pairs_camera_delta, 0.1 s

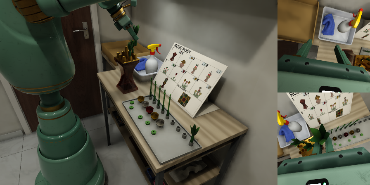R -17 -276 874, 56 62 55, 27 50 -83, 11. L -121 -498 1217, 33 70 63, 42 49 -76, 70. Base. Camera 1393, 1 -84 -53

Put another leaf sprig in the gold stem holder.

R: position x=-25 y=-37 z=+33 rotation rx=+0.2 ry=-0.1 rz=+0.1 grip=-11 | L: position x=+0 y=+0 z=+0 | base forward=+0 left=+0 turn_left=+0.0
